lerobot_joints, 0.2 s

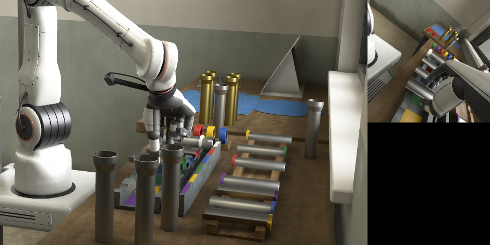R joints 25 -7 123 2 100 -155, 386 -30 64, 0 0 -100, 1 100 0, 35, tips 21 37 176, 34 94 178, 9 94 178, -15 61 80, -31 60 72. Torso joints 380. Camera 750 -1450 495, -20 95 -23, 97 22 5
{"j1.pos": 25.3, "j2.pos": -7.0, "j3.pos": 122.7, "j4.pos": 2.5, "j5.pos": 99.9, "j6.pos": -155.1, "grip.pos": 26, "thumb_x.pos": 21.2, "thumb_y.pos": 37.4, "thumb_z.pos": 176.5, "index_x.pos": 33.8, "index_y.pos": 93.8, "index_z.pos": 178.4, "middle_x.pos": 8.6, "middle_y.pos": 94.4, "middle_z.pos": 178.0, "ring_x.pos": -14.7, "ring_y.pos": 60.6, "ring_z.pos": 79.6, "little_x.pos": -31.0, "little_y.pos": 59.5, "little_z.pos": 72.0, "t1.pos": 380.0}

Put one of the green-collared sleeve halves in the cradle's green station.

{"j1.pos": 25.2, "j2.pos": -6.6, "j3.pos": 123.0, "j4.pos": 3.0, "j5.pos": 98.9, "j6.pos": -155.0, "grip.pos": 15, "thumb_x.pos": 22.4, "thumb_y.pos": 52.9, "thumb_z.pos": 173.5, "index_x.pos": 32.7, "index_y.pos": 84.9, "index_z.pos": 176.3, "middle_x.pos": 9.1, "middle_y.pos": 88.4, "middle_z.pos": 175.5, "ring_x.pos": -15.0, "ring_y.pos": 61.0, "ring_z.pos": 79.2, "little_x.pos": -30.3, "little_y.pos": 59.5, "little_z.pos": 72.0, "t1.pos": 380.1}
